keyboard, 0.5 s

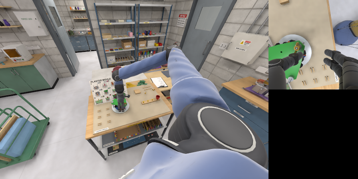R -124 727 580, 1 100 0, 1 0 -100, 67, tips 0 -44 174, 15 45 176, -15 45 177. Base. Camera 1739, 0 65 76, 100 0 0

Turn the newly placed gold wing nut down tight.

> d26 f1 w27 z4 thumb 0 -2 0
